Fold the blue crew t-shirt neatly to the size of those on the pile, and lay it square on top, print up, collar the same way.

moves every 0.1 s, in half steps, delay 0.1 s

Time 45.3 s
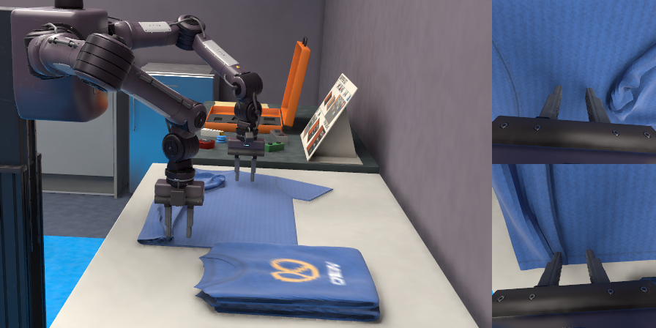C516 R467650613500600500600500497036e434542559 L506649737499600500400499500036e455541776

R516494502 L518494496
R518492500 L518492500
R520490499 L518490499
R522488499 L518488499
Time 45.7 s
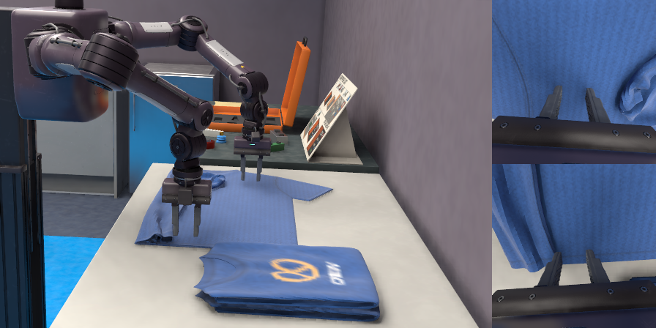C516 R471649613500600500600500497036e436542560 L510648736499600500400499500036e457541773

R524482499 L520482501
R526476499 L520474501
R526472501 L518470500
R524470501 L516470500
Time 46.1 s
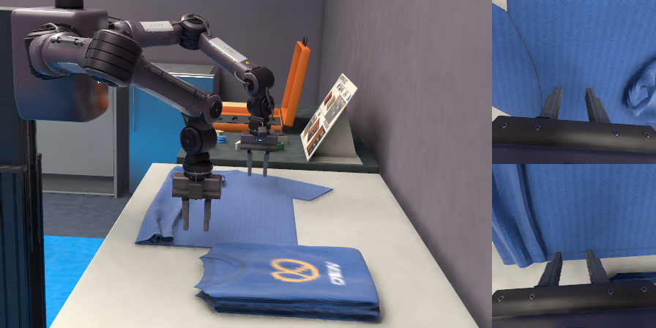C516 R477644613500600500600500497036e437540561 L515644736499600500400499500036e458540771

R524472499 L516470500
R522474499 L514472500
R512484500 L508484500
L500494500
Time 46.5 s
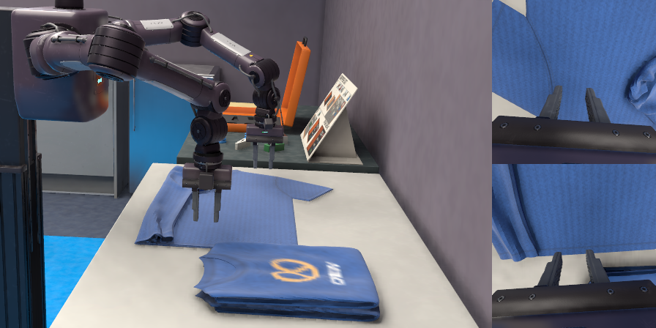C516 R482639613500600500600500497036e438538563 L519638736499600500400499500036e459537769

R498498500
hold
L496498502500500500471
L480498503
L464500503e487492520
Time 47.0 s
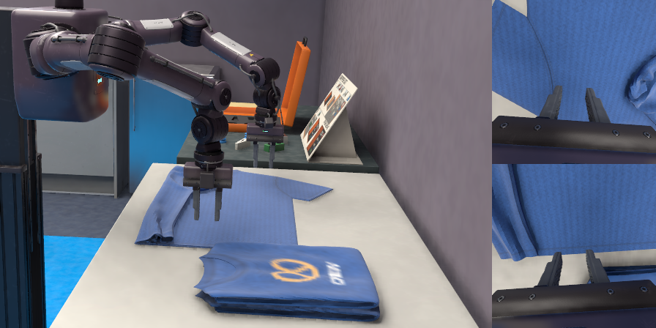C516 R482639613500600500600500497036e439538563 L518637736499600500400499500036e459537769

L454500505
L448500505
L444502506
L442502506
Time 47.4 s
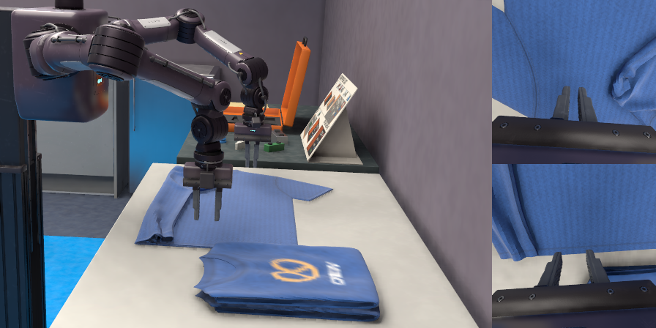C516 R482639613500600500600500497036e439538563 L508638737500600500400500500005e455536776

L436504506
L430506504
L428508504500500500500e473500529
L430510504
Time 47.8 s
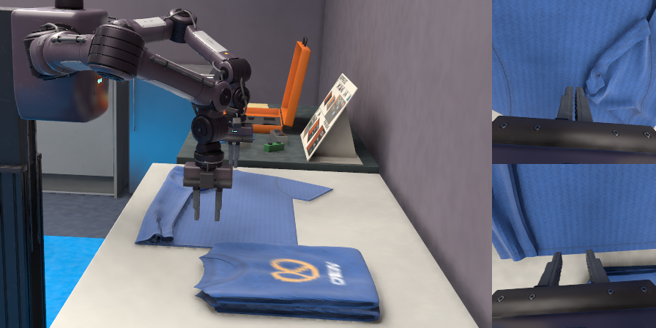C516 R482639613500600500600500497036e439538563 L494639738500600500400500500003e448536784

L438514504
L448518503
L460520503e484526516
L466522501
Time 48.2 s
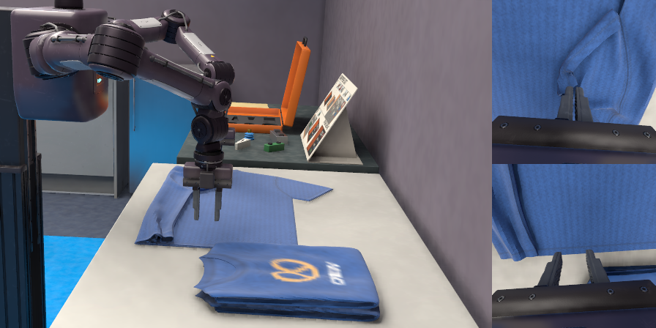C516 R482639613500600500600500497036e439538563 L481643739500600500400500500003e441540791

L474522501
L484518502
L492516500
L498514500
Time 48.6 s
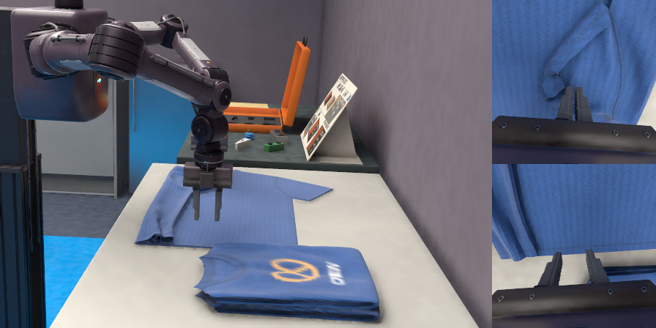C516 R482639613500600500600500497036e439538563 L477648739499600500400499500003e440542792

L500512500
L502510500
L502508500
L504506500
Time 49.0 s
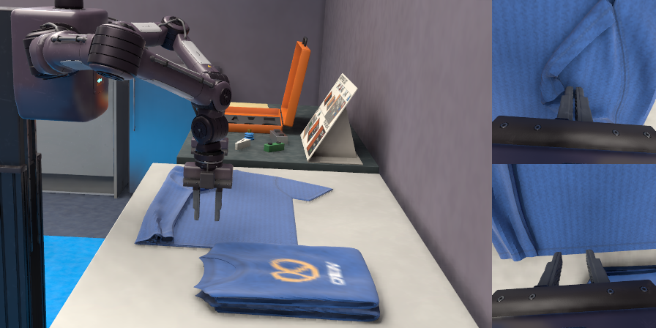C516 R482639613500600500600500497036e439538563 L477650739499600500400499500003e441543791

L506502500
L510500498
L514500498
L514498500
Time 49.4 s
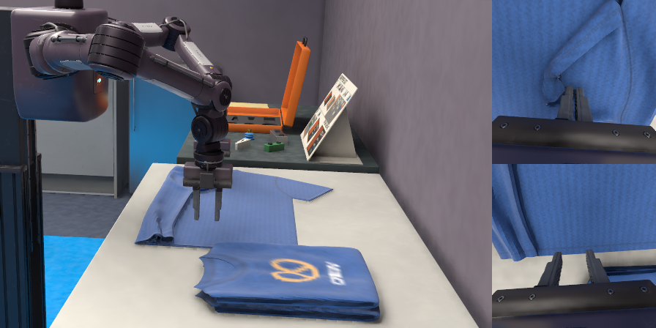C516 R482639613500600500600500497036e439538563 L480651739499600500400499500003e443544790

L514498500
L516500500
L518500500
L518498500
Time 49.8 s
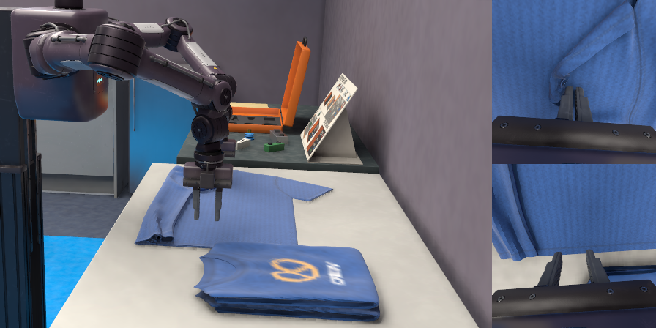C516 R482639613500600500600500497036e439538563 L484651739499600500400499500003e444544789

L520498497
L520498497
L522498499
L522498499
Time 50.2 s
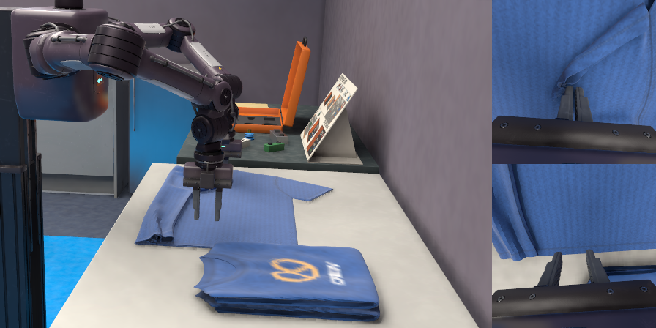C516 R482639613500600500600500497036e439538563 L488651739499600500400499500003e446544787

L522498497
L522498497
L522498499
L520498499
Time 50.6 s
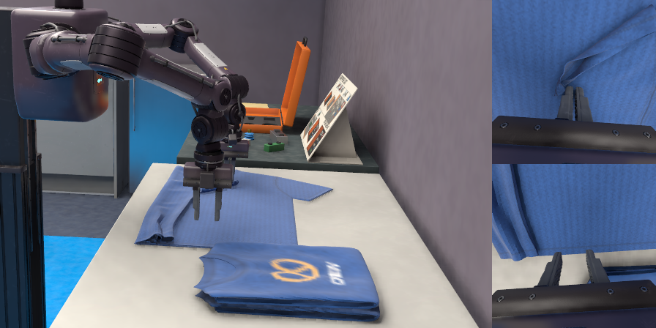C516 R482639613500600500600500497036e439538563 L494651738499600500400499500003e449544784

L518498498e515496482
L516500498
L516498500
L514498500
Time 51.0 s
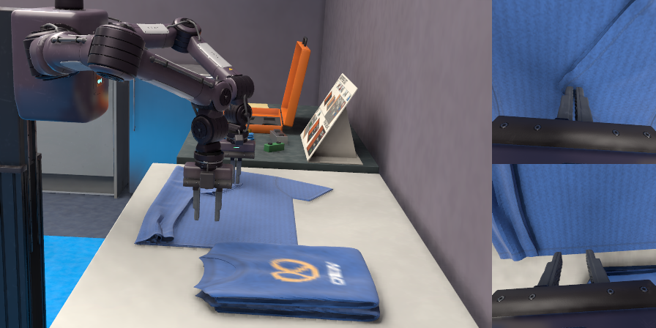C516 R482639613500600500600500497036e439538563 L498651738499600500400499500003e451544781

L512498500
L512500500
L512500500
L510498498
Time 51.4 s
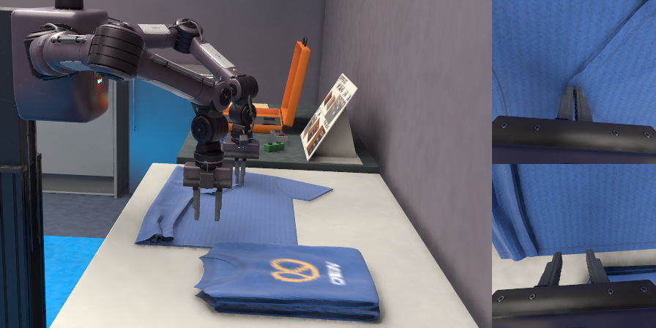C516 R482639613500600500600500497036e439538563 L502651738499600500400499500003e453544779

hold
hold
hold
L498492502500500500540
L500484502500500500540
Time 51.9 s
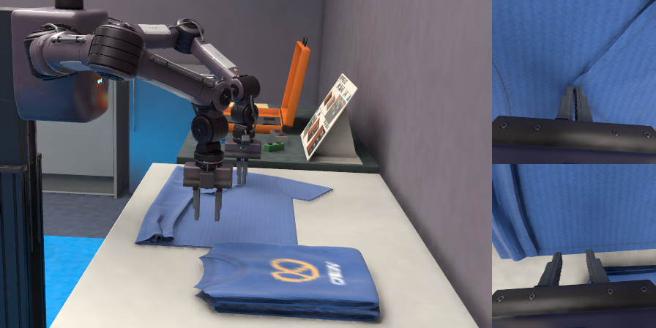C516 R482639613500600500600500497036e439538563 L503651738499600500400499500003e454544778

L504476500500500500540
L508472500500500500540
L512468500500500500531
L516464500
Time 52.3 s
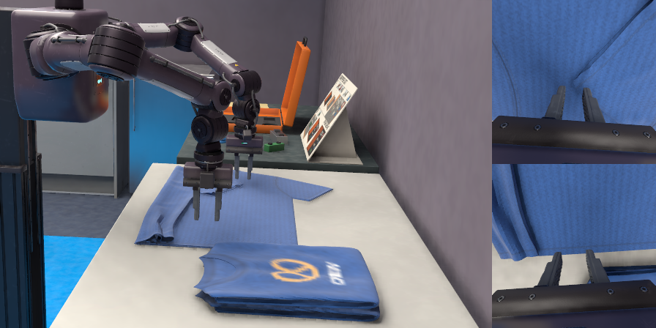C516 R482639613500600500600500497036e439538563 L504647738499600500400499500033e453542779

L520464499
L520470499
L512482500
hold
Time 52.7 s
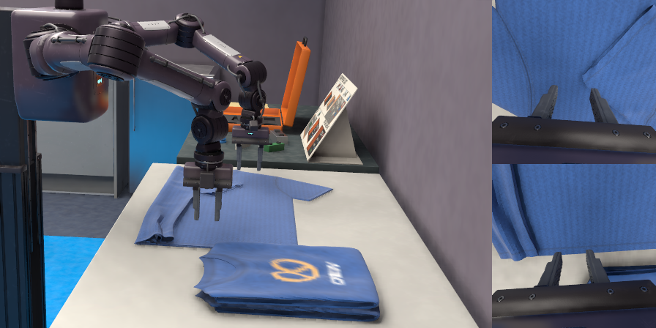C516 R482639613500600500600500497036e439538563 L509640738499600500400499500050e454539777

hold
B501500500
B506500500
L498498500 B516500500
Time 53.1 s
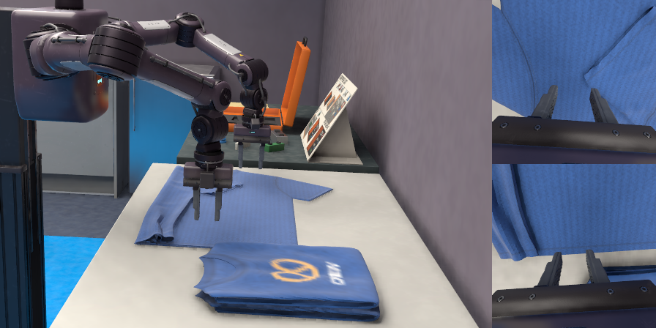C516 R483638613500600500600500497036e440538563 L510639738499600500400499500050e455539777

B526500500
B534500500
L504504500500500500500 B538500500
B539500500
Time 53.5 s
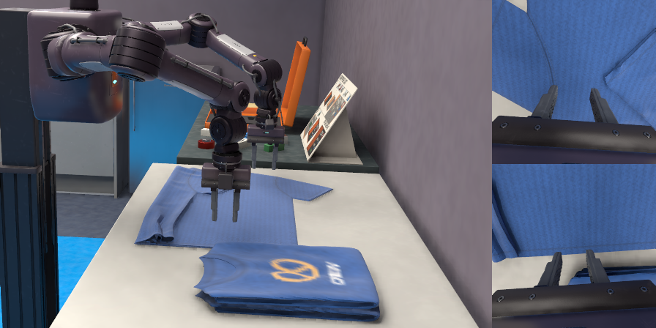C516 R495639612500600500600500497036e449538563 L522639737499600500400499500050e465539776

B536500500
B530500500
B520500500
B509500500
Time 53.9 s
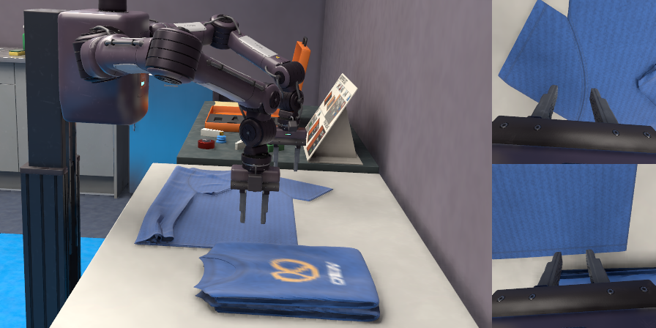C516 R510639612500600500600500497036e465538562 L537639737499600500400499500050e481539776

hold
R494496500
hold
hold
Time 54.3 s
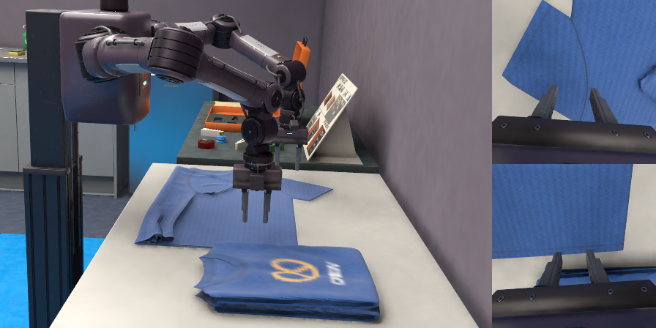C516 R510638612500600500600500497036e467538562 L537638737500600500400500500050e483539777

L502502500
hold
hold
hold
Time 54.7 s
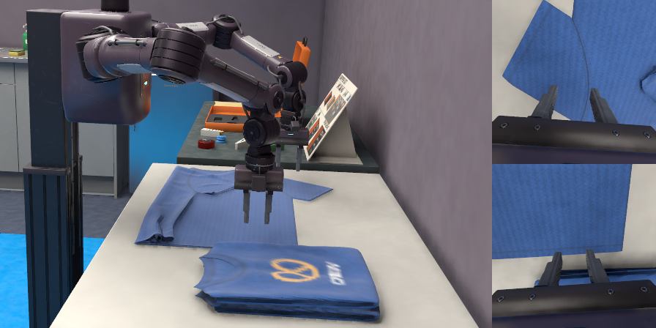C516 R511639612500600500600500497036e467538562 L538639737499600500400499500050e483539776

hold
R512500500500500500514 L520498499
R528502499 L544500499
R536504499500502500500 L556502498500502500500
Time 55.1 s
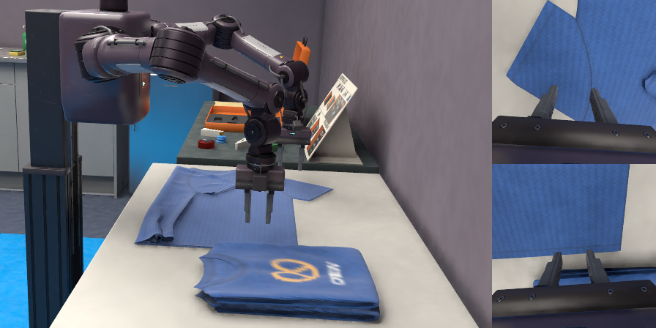C516 R514639612500600500600500497036e469538563 L542639737499600500400499500050e485539773

R538504499 L556502498
R536506501 L554502499
R532506501 L550504501
R528508499 L544504499500502498500
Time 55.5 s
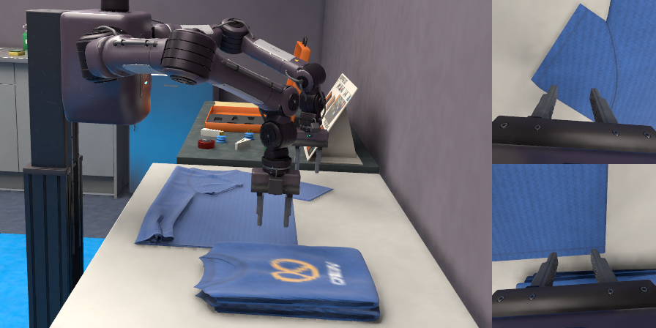C516 R522640612499600500600501496050e472538566 L554640736499600500400499501050e490541765

R524510497500502498500 L538506497
R520512497 L532508499
R516514498 L526512499
R514514500 L520516499
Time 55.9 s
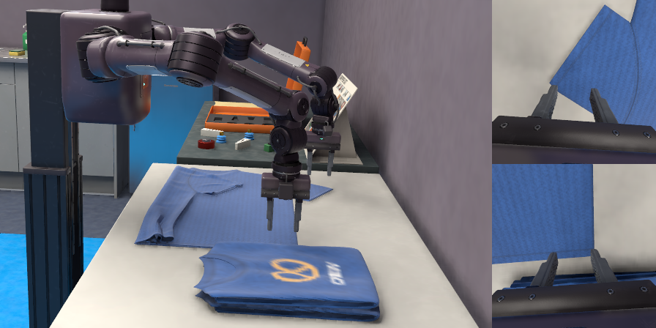C516 R528643611500600500600500496050e475540569 L563642736500600500400500502050e494545755

R510514498 L516516500
R506516498 L510516502
R502514500 L504512500
R500506500 L498506500
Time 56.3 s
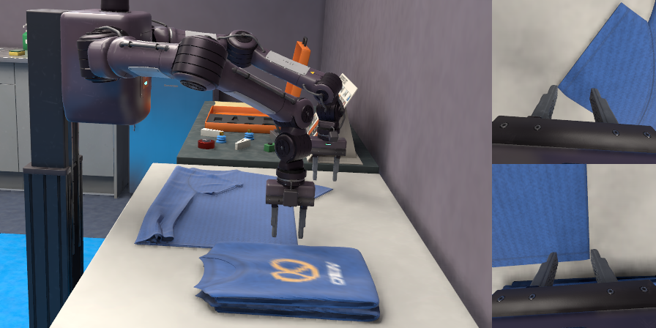C516 R530647611500600500600500496050e477542571 L567646736500600500400500502050e496549747

hold
hold
hold
hold
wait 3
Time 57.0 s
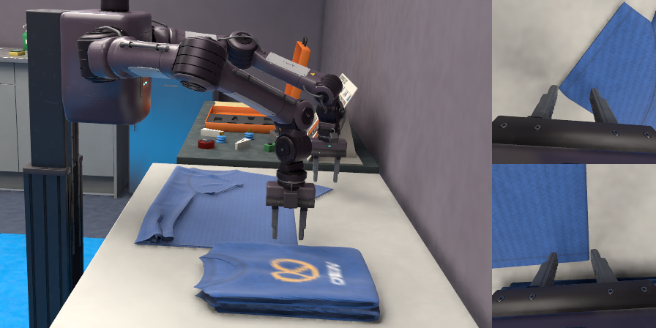C516 R530647611500600500600500496050e477542572 L567646736500600500400500502050e496550746

R496504500 L490504502
R492510498 L486512504
R490514498 L486516504
R492514500 L486514502
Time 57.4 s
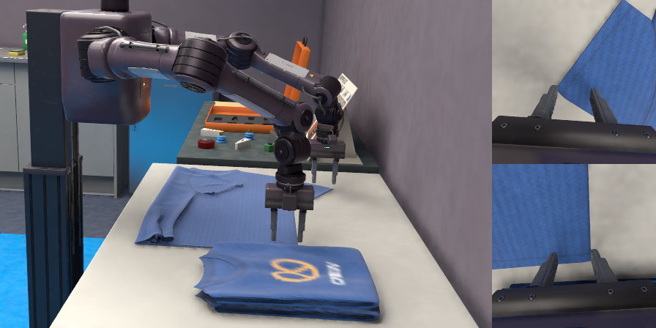C516 R529650610500600500600500496050e477543571 L566649736500600500400500502050e496551748

R496514500 L490514502
R498514500 L494512502
R498512500 L494510500
R498510500 L494508500
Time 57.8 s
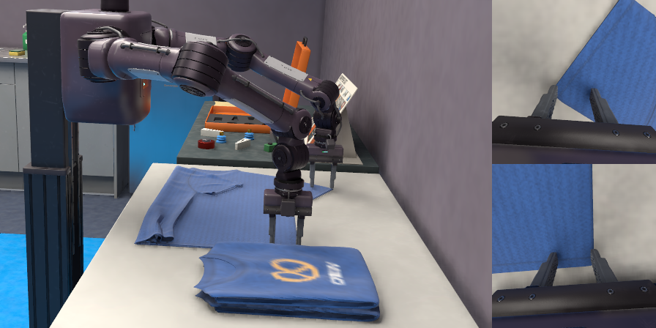C516 R529653610500600500600500496050e478545572 L565652736500600500400500502050e496552748

R496506500 L496506500
R496504500 L496504500
R498504500 L494502500
hold
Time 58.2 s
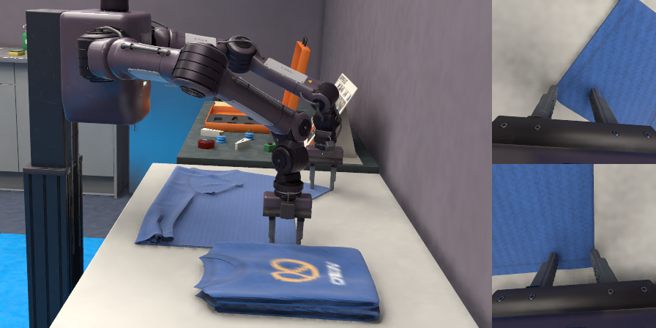C516 R529654610500600500600500496050e478545572 L565653736500600500400500502050e496553747

hold
R498504500500500500497 L496502500500500500497
hold
hold
hold
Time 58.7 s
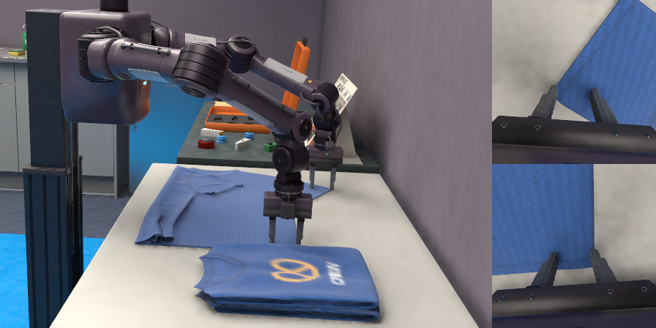C516 R529654610500600500600500496047e478545572 L565653736500600500400500502050e496553747

R498504500500500500497
L496502502500500500497
R498504500500500498497
L494502500500500500497
